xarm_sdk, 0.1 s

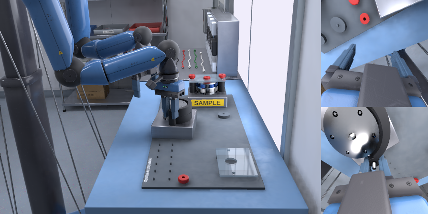R 453 -115 101, 0 0 -100, 86 -50 0, 24. L 345 95 118, 0 0 -100, -62 -78 0, 94. Base. Camera 509 -1213 560, -8 93 -37, 100 6 -5
right.set_servo_cartesian([453.0, -115.5, 100.8, 179.7, -0.1, 59.7])
right.set_gripper_position(216)
left.set_servo_cartesian([345.2, 95.1, 118.5, -179.9, 0.1, -38.6])
left.set_gripper_position(850)
base.move(0.0, 0.0, 0.0)

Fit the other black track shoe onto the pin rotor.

right.set_servo_cartesian([453.1, -115.5, 100.5, 179.7, -0.1, 59.7])
right.set_gripper_position(352)
left.set_servo_cartesian([345.1, 94.9, 118.5, -179.9, 0.1, -38.6])
base.move(0.0, 0.1, 0.0)
